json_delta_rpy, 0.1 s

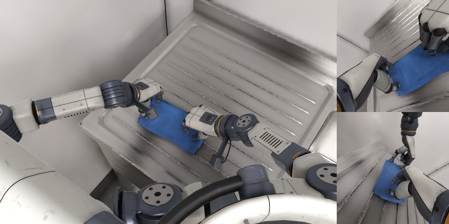R 350 -285 20, 18 18 -97, 66 70 25, 3, tips 15 34 125, 16 59 125, 6 44 75, -10 40 66, -21 39 59. L 451 -182 27, 1 -1 -100, -74 67 -1, 28, tips 15 -16 124, 15 -76 125, 6 -43 74, -10 -40 66, -21 -39 59. Camera -58 -207 846, 51 -2 -86, -13 -99 -5

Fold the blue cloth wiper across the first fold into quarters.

{"right": {"grip": 0.07}, "left": {"position": {"x": 0.1, "y": 0.2, "z": -0.5}, "grip": 0.29}}
